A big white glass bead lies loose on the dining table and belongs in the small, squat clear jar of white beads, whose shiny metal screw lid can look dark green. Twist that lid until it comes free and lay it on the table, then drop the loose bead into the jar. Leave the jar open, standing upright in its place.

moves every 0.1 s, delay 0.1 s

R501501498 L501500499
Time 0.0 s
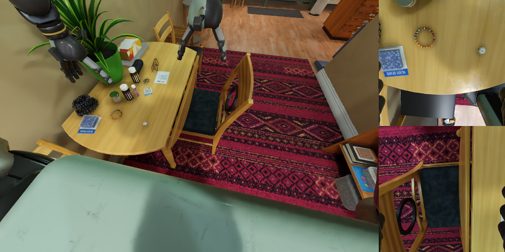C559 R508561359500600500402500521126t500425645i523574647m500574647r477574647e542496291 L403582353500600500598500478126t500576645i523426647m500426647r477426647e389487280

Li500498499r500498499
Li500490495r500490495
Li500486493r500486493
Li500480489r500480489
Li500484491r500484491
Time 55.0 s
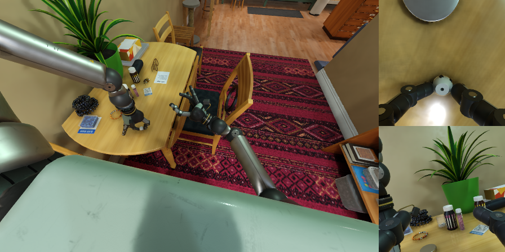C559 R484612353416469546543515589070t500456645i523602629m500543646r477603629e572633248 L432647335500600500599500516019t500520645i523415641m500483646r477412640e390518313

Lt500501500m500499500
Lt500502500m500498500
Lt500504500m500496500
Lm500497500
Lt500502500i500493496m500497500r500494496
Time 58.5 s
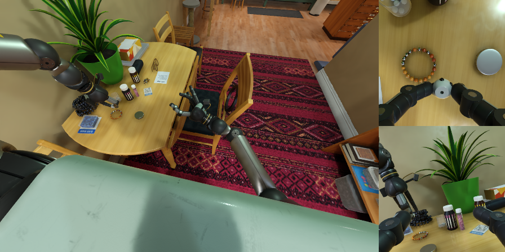C559 R484612353416469545543515589070t500456645i523602629m500543646r477603629e572633248 L398624356506597525598498482018t500519644i523422645m500483646r477413641e369513281

L468496525506509500500
L478502527504505500500
L487509531503502500500
L493513533
L496515533
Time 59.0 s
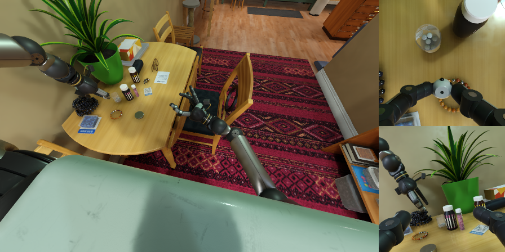C559 R484612353416469546543515589070t500456645i523602629m500543646r477603629e572633248 L384625372510594532596500471018t500519644i523422645m500483646r477413641e367518282

L498514532
L500514526
L501512521
L501511514
L501509509
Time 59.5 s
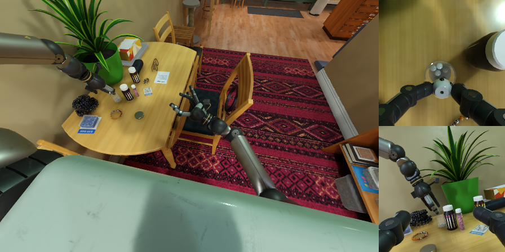C559 R484612353416469546543515589070t500456645i523602629m500543646r477603629e572633247 L383632387510594532596500471018t500519644i523422645m500483646r477413641e374522297

L501507504
L501505500
hold
hold
hold
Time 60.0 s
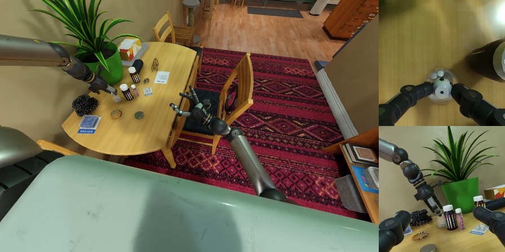C559 R484612353416469546543515589070t500456645i523602629m500543646r477603629e572633247 L383635388510594533596500471018t500519644i523422645m500483646r477413641e375524301

Lt500495498m500508497
Lt500499500m500502500r500499500
Lt500501500m500499500
hold
Lt500501500m500499500
Lt500501500r500501501
Lt500504500m500496500
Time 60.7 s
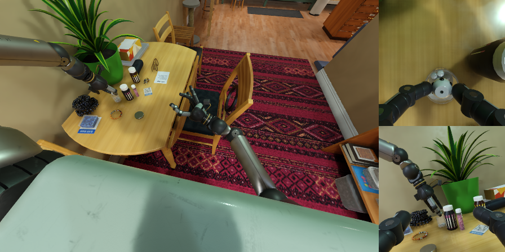C559 R484612353416469546543515589070t500456645i523602629m500543646r477603629e572633247 L383635388510594533596500471021t500520645i523422645m500481647r477413641e375524301

Lt500508500i500490495m500493500r500494496
Lt500509500i500486492m500490500r500492494
Li500486492r500488491
Lt500505500i500487491
Li500488491
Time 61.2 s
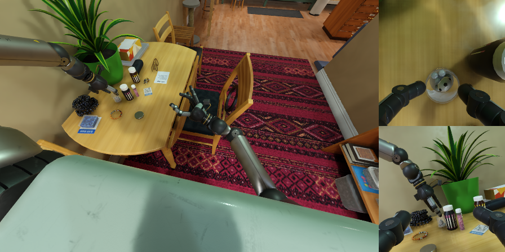C559 R484612353416469546543515589070t500456645i523602629m500543646r477603629e572633247 L383635388510594533596500471037t500528645i523411639m500473647r477407638e375524301

Li500491493r500496496
L500497498i500494495r500496496
L500493496
L500488492r500497498
L500484487i500499499
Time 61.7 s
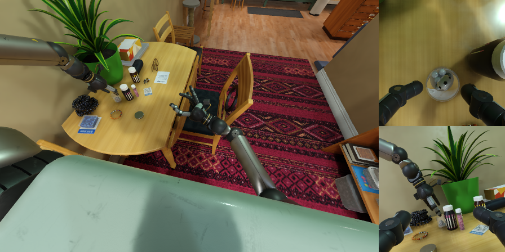C559 R484612353416469546543515589070t500456645i523602629m500543646r477603629e572633247 L383634388510594533596500471042t500531645i523399630m500471647r477402633e375524300

L501482480r500496496
L502482473
L503484467
L505486463
L509487462
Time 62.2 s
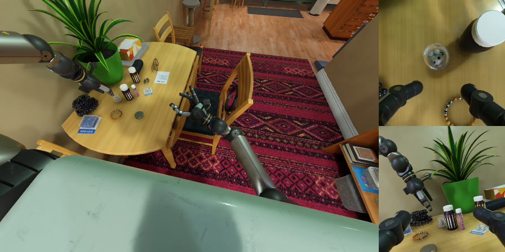C559 R484612353416469545543515589070t500456645i523602629m500543646r477603629e572633247 L384625377510594533596500471042t500531645i523398629m500471647r477398630e368519287

L514487463
L520487465
L525488470
L526491476
L523493482
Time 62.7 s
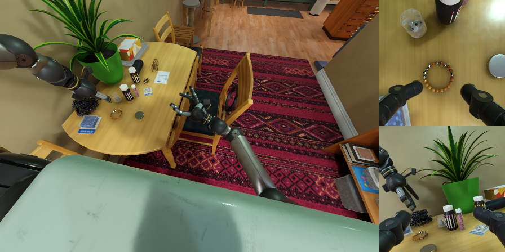C559 R484612353416469545543515589070t500456645i523602629m500543646r477603629e572633248 L392617358510594533596500471042t500531645i523398629m500471647r477398629e366512271

L517495487
L510497492
L505499496
hold
hold
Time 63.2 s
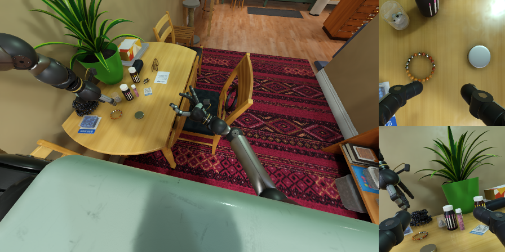C559 R484612353416469545543515589070t500456645i523602629m500543646r477603629e572633248 L400615352510594533596500471042t500531645i523398629m500471647r477398629e366510269

hold
hold
hold
hold
hold
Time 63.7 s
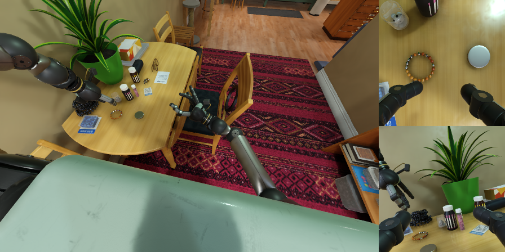C559 R484612353416469546543515589070t500456645i523602629m500543646r477603629e572633248 L400615352510594533596500471042t500531645i523398629m500471647r477398629e366510269

hold
hold
hold
hold
hold
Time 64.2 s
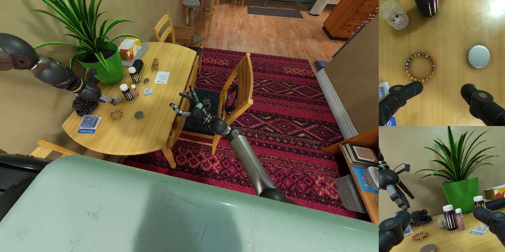C559 R484612353416469546543515589070t500456645i523602629m500543646r477603629e572633248 L400615352510594533596500471042t500531645i523398629m500471647r477398629e366510269

done
